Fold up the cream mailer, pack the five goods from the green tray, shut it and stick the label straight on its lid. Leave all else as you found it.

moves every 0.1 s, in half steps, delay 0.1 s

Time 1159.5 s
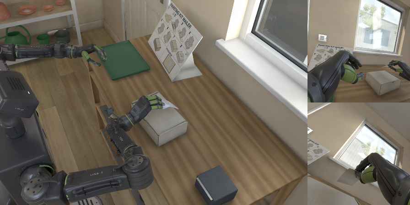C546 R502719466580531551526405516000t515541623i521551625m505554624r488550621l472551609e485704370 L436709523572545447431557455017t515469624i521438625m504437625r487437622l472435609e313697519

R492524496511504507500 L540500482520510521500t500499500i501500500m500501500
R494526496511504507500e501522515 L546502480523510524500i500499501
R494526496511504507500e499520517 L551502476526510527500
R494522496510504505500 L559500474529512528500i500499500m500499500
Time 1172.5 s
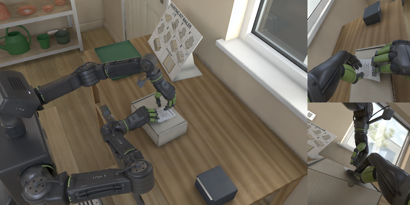C546 R498737464567557548555419519000t514540624i520550625m504553624r487550620l472549609e486710370 L509732473491599505411490545016t515469624i521438625m504438625r487438622l472435609e424707496

L497510499
L499524498498502501500
L499526498
L501522497
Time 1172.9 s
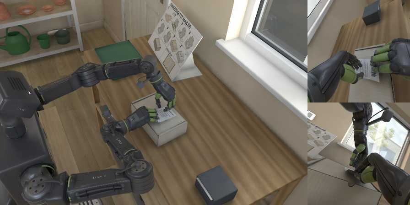C546 R498737464567557548555419519000t514540624i520550625m504553624r487550620l472549609e486710370 L509735473491599505411490545016t515469624i521438625m504438625r487438622l472435609e424709497

L501516497
L499512498
L497508499
L498508501
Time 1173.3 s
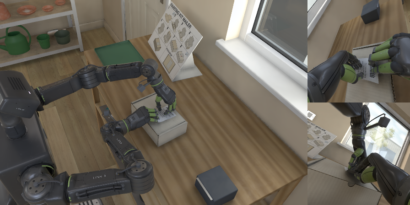C546 R498737464567557548555419519000t514540624i520550625m504553624r487550620l472549609e486710370 L510739472491599504412490546016t515469624i521438625m504438625r487438622l472435609e424711497

hold
hold
Li500498501
Rm500498500r501499500
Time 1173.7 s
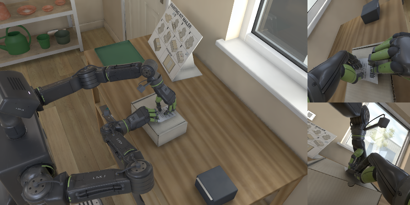C546 R498737464567557548555419519000t515540624i520550625m504553624r487551621l472549609e486710370 L510739472491600504412490546015t515469624i521439625m504438625r487438622l472435609e424712497

Li500497501
hold
hold
L498510501i500496501
